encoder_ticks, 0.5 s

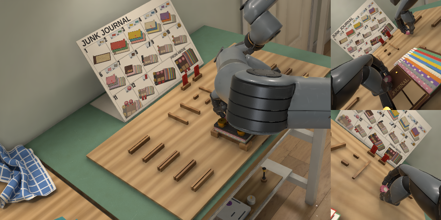R joints 114 59 -124 103 -110 47 -89, 580 -154 847, 1 0 -100, 98 -21 1, 20, tips 17 29 123, 25 65 124, 6 65 124, -13 42 57. L joints 100 70 -101 118 -113 45 -118, 501 76 865, 0 0 -100, -94 35 0, 18, tips 17 -29 123, 25 -63 124, 6 -63 124, -13 -42 57. Torso joints 556. Base. Camera 117 865 1581, 49 -63 -61, -84 -52 -14
3347,2720,641,3225,792,2577,1031,20,17,29,123,25,65,124,6,65,124,-13,42,57,3181,2841,895,3389,757,2564,708,18,17,-29,123,25,-63,124,6,-63,124,-13,-42,57,556,0,0,2048

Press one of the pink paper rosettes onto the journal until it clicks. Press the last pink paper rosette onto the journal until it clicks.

3346,2719,641,3224,792,2577,1031,5,18,43,119,24,58,122,6,58,122,-13,41,58,3178,2839,894,3389,751,2563,713,3,18,-42,120,24,-57,122,6,-57,122,-13,-42,57,556,0,0,2048
